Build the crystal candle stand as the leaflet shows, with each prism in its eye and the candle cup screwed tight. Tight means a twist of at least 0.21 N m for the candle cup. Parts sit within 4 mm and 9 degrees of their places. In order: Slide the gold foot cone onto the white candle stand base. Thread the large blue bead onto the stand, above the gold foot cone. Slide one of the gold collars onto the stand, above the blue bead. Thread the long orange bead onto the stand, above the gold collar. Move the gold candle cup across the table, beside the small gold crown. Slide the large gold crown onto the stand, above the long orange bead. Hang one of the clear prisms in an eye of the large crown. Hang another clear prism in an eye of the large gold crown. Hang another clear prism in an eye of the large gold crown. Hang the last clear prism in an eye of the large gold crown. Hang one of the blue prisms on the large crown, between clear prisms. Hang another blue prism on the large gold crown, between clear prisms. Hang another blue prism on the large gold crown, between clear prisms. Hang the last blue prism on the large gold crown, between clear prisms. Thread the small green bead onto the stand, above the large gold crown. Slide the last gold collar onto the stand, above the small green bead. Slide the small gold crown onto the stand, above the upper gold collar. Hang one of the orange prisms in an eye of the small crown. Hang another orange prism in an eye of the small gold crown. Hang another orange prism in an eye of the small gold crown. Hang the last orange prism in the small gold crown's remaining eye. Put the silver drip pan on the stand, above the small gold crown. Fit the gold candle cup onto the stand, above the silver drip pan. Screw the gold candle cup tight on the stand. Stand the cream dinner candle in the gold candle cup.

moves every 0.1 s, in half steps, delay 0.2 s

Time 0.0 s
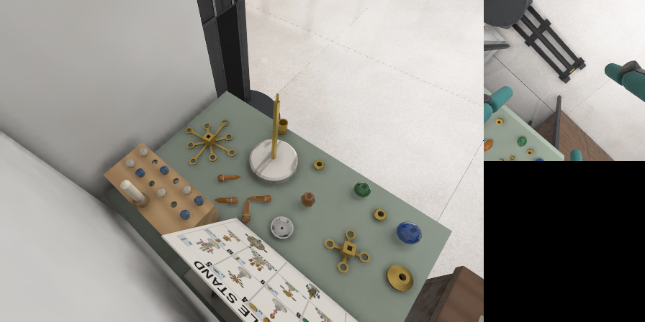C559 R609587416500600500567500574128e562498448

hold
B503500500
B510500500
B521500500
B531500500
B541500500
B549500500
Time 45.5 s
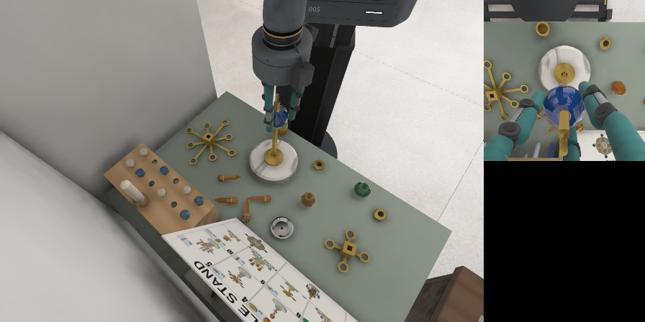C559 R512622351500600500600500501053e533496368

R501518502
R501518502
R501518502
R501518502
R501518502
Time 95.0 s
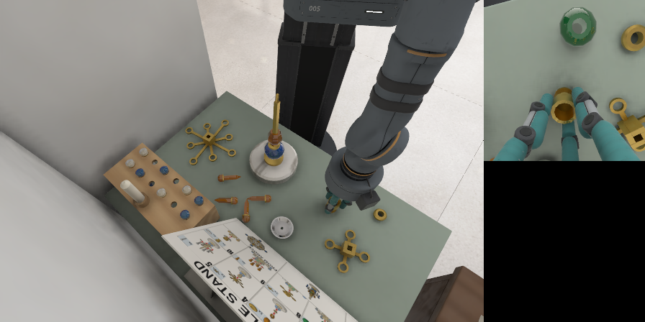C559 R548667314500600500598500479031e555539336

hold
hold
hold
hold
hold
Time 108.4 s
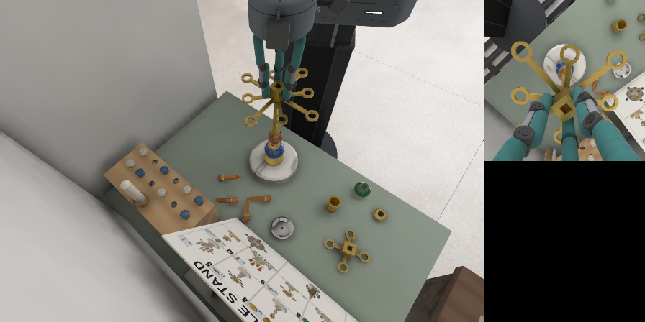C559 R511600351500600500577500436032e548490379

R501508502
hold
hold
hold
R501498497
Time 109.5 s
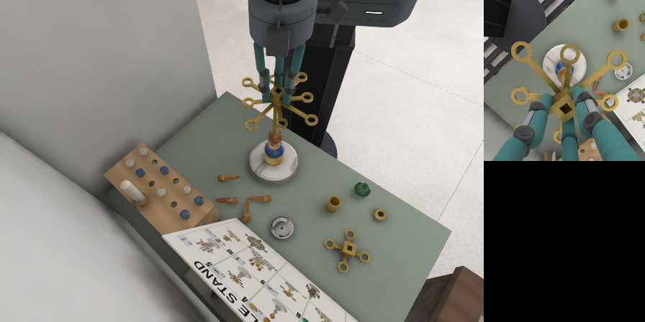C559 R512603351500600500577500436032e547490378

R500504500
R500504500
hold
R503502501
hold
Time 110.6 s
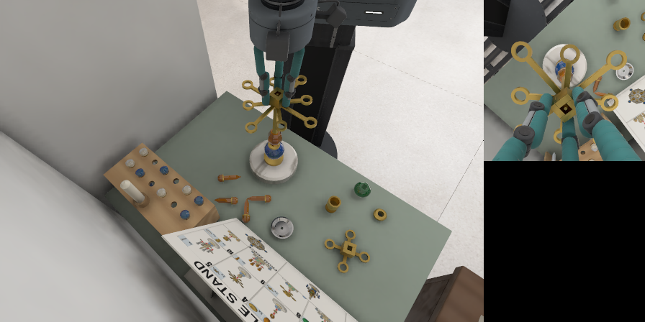C559 R511605351500600500577500436032e546492377

R500514500
R500514500
R500514500
R500516500
R500516500
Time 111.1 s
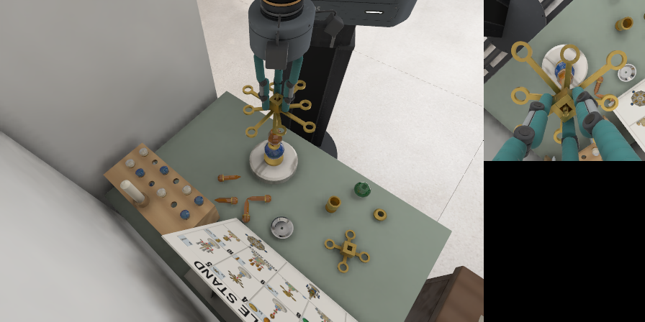C559 R511610351500600500577500436032e544493376

R501516502
R501516502
R500516500
R500516500
R500516500
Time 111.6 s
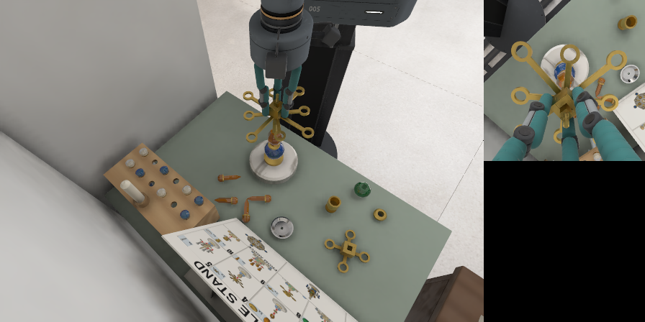C559 R511615351500600500577500436032e541496374

R500514500
R500514500
R500516500
R500516500
R500516500
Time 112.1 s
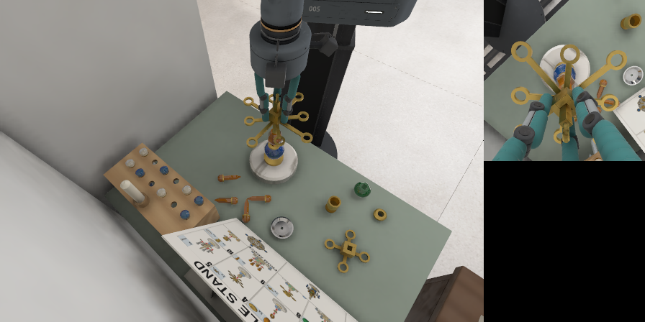C559 R511619351500600500577500436032e539498372

R500514500
R501516502
R501516502
R500514500
R500510500
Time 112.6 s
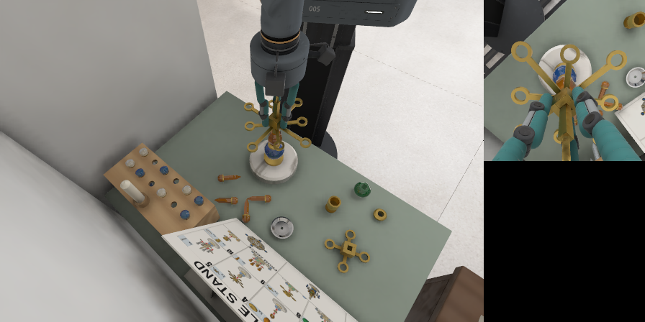C559 R511624351500600500577500436032e536501370

R500508500
R500506500
R500506500
R500504500
R500504500
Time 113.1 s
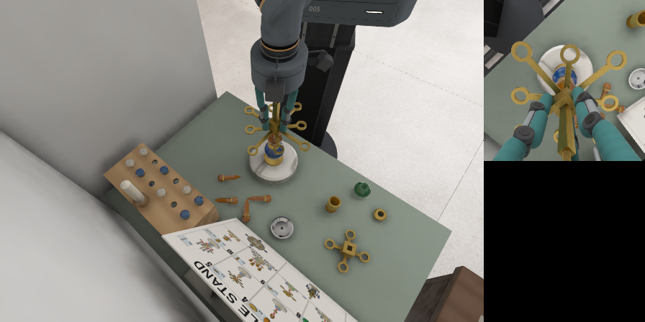C559 R511628351500600500577500436032e534502368

R500504500
hold
hold
hold
R501500502500500500515
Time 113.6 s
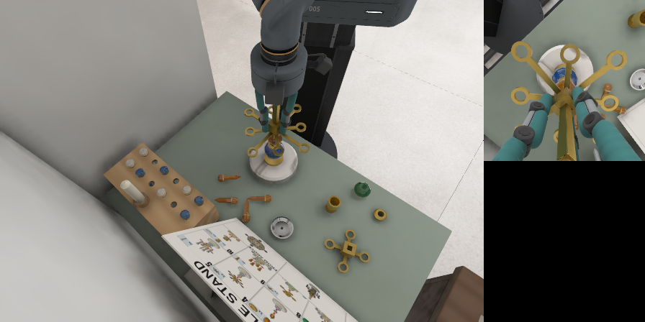C559 R511629351500600500577500436032e534503368

R501500502500500500512
hold
R502498499
hold
hold
R500496500
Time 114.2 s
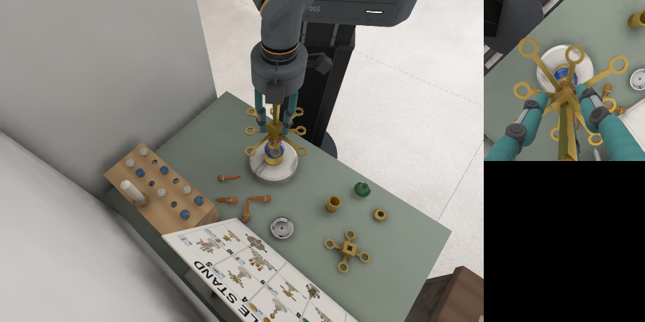C559 R512629351500600500577500436044e534503368

R500488500
R501478502
R500472500
R500468500
R500466500
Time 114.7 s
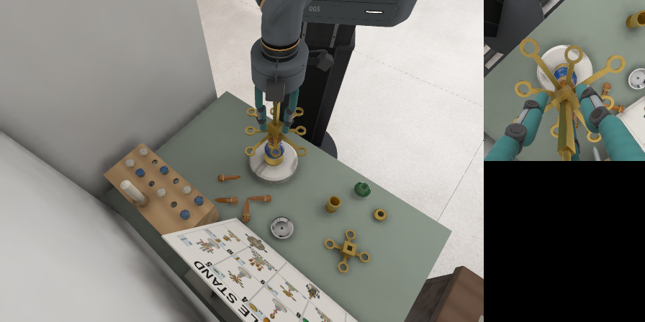C559 R512625351500600500577500436044e536500370

R500462500500496500500
R500458500500490500500
R500454500499488498500
R500452500501488497500
R500450500502488499500
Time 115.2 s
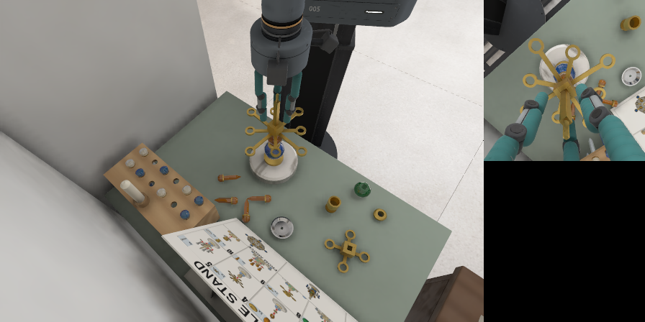C559 R512615351500600499580500440044e542494374

R499450498500486500500
R500452500500486500500
R500452500500488500500
R500458500502490499500
R500470500502492499500
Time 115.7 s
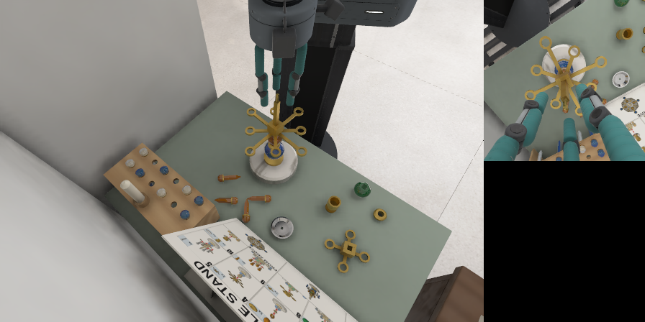C559 R512601351500600499587500450044e549489380

R498482501
R500494500500498500500
hold
R500500500
hold
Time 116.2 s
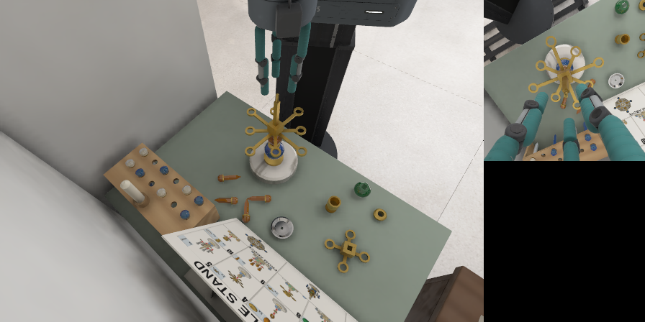C559 R512596351500600500589500455044e550488381

R494500497500498500496
R486502492500494500500
R471504482500488500500
R455504471500482500500
R437504460500474500500
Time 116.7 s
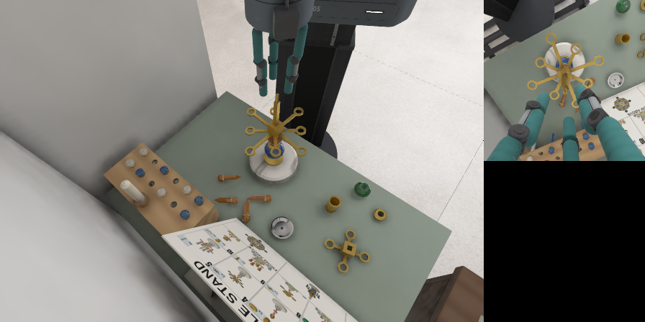C559 R509596349500600500591500459040e547489379

R424506454500468500500
R420510452500468500500
R422516451500468500500
R426524453498470501500
R427534459497474502500
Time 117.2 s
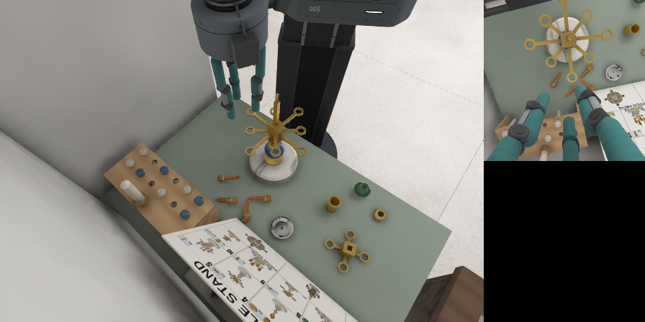C559 R489598337501600501599499485040e530496368

R433542465496478500500
R438548469498480501500e442548469
R439552471498480501500
R441556470498482501500
R439556471497482502500
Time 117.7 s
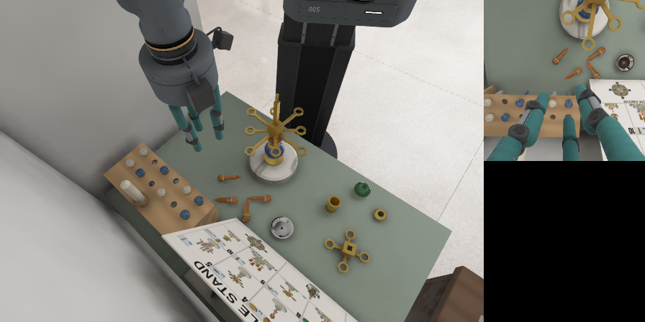C559 R472610328501600501600499507040e512508358

R442556472497484502500
R451556476497486502500
R466556481498490501500
R478552487499494503500
R489548493
